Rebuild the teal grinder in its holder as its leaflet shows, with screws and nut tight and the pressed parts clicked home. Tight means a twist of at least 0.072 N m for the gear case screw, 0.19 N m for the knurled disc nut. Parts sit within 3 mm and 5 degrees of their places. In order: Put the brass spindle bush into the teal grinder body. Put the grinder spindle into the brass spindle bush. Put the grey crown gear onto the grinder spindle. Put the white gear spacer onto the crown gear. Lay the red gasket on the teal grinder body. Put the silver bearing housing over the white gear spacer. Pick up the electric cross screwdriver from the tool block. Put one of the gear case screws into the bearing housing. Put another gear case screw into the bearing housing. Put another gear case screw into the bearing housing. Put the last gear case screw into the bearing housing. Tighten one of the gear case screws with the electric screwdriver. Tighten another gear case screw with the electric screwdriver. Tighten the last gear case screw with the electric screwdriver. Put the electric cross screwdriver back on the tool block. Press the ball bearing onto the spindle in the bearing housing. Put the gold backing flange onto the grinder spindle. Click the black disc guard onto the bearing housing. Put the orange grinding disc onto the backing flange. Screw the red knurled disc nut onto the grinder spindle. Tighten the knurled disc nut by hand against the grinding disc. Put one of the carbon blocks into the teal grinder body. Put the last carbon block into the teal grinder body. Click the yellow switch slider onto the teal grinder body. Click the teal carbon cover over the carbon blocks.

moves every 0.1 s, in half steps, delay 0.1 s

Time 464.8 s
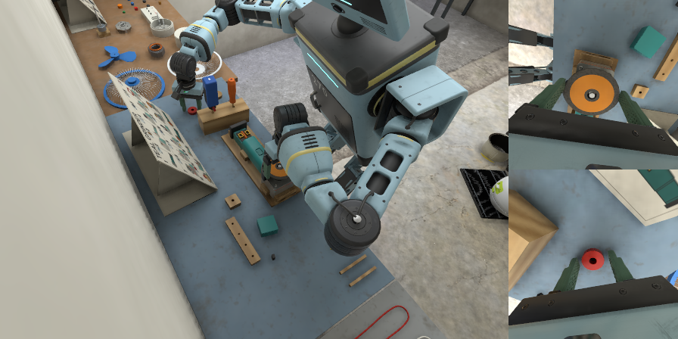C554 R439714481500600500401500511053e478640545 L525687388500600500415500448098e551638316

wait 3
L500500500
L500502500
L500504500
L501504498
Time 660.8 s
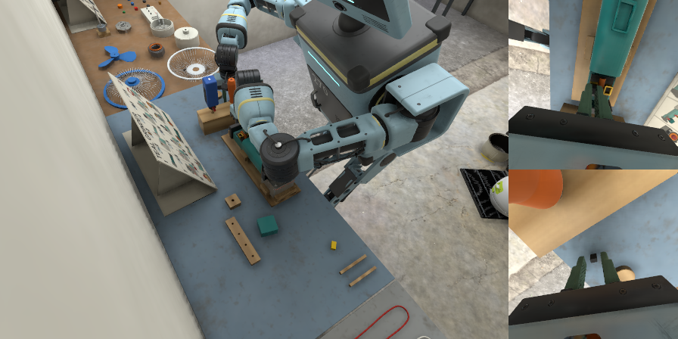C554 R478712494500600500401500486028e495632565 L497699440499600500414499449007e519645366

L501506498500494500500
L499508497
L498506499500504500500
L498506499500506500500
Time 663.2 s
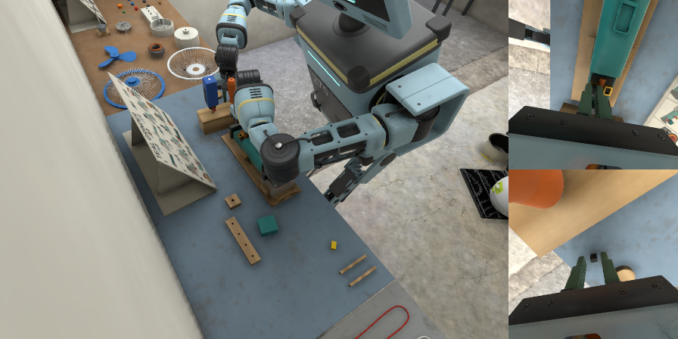C554 R478712494500600500401500486028e495632565 L497699440500600500415500448007e519645366

L496506500500496500500
L495508502499492502500
L496506503499496502500
L498506503502504501500
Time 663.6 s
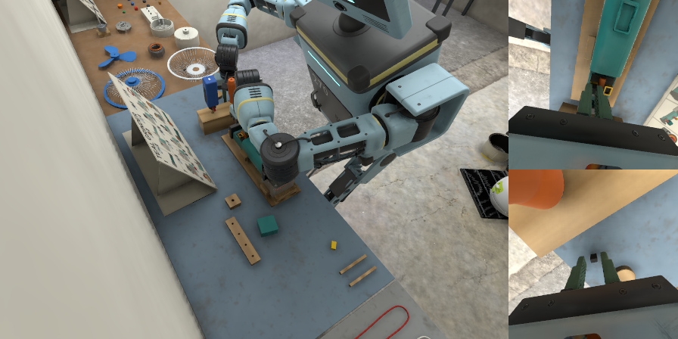C554 R478712494500600500401500486028e495632565 L497699440500600499416500446007e519645366

L498506503502508501500
L499506502
L501506503499496502500
L501506503500492500500
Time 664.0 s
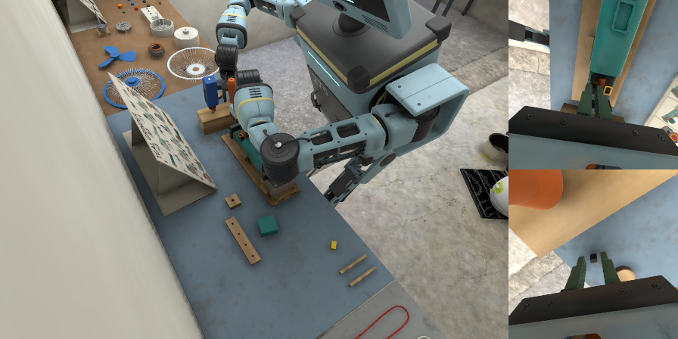C554 R478712494500600500401500486028e495632565 L497699440500600499414500449007e519645366

hold
L501506503502502501500
L502506501502506501500
L500506500500506500500
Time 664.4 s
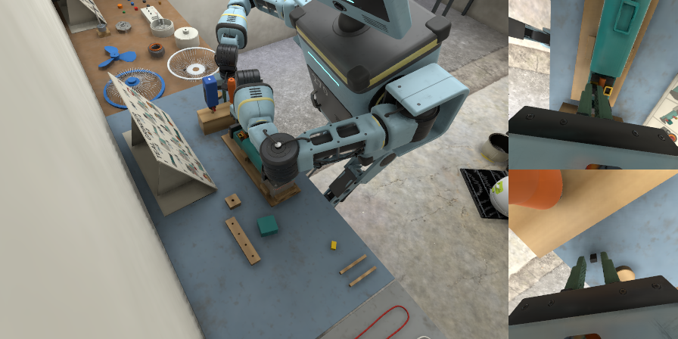C554 R478712494500600500401500486028e495632565 L497699440499600499415499447007e519645366

L499506502500500500500
L502506501500494500500
L500508500
L500506500501500498500
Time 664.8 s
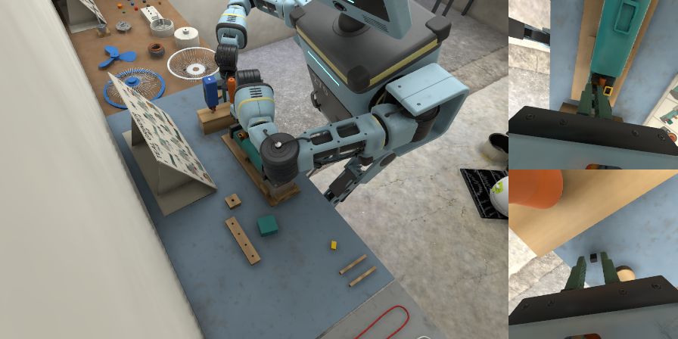C554 R478712494500600500401500486028e495632565 L497699440499600499415499447007e519645366

L500506500501504498500
L500506500500506500500
L498508499500502500500
L500506500500494500500
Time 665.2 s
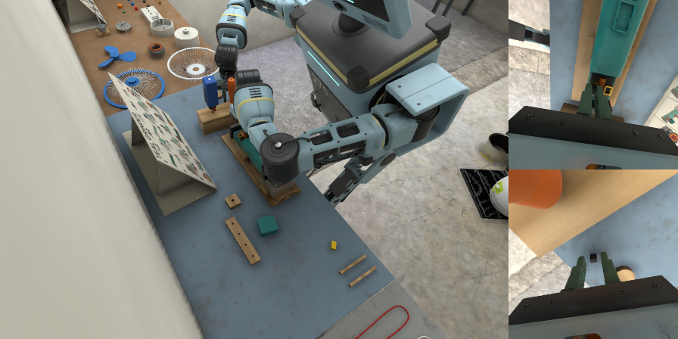C554 R478712494500600500401500486028e495632565 L497699440500600499414500449007e519645366

L500506500500492500500
L500508500500498500500
L500506500500506500500
L500506500500508500500
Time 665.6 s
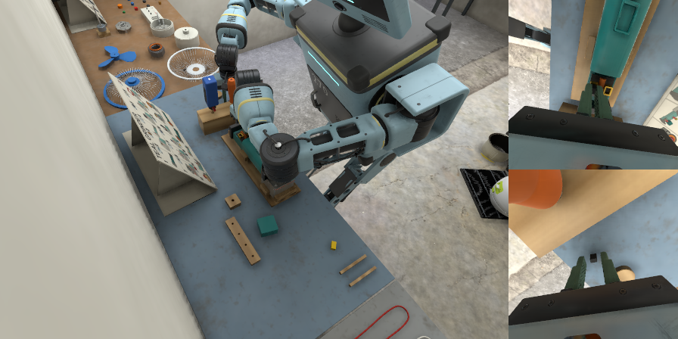C554 R478712494500600500401500486028e495632565 L497699440500600499416500446007e519645366

L500506500500502500500
L503508499500496500500
L501506498500492500500
L501506498500496500500
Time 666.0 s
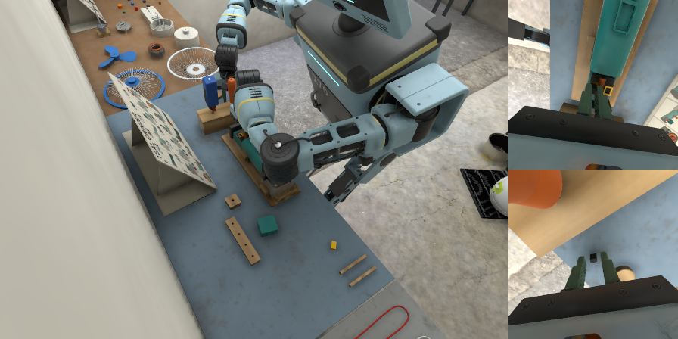C554 R478712494500600500401500486028e495632565 L497699440500600500415499447007e519645366

L503508499500504500500
L501506498500508500500
hold
L500508496500498500500
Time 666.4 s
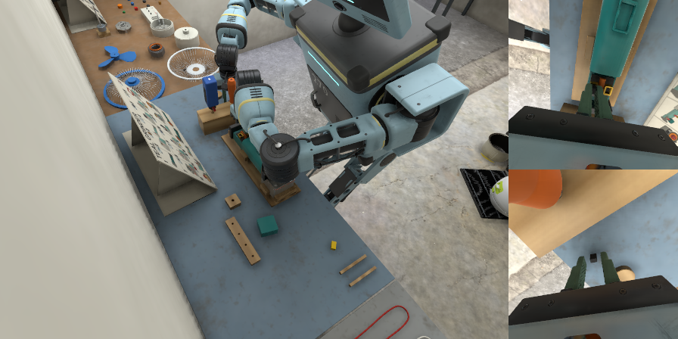C554 R478712494500600500401500486028e495632565 L497699440499600500414499449007e519645366

L499508497500492500500
L497506496
L497506498498500499500
L498508499498506499500
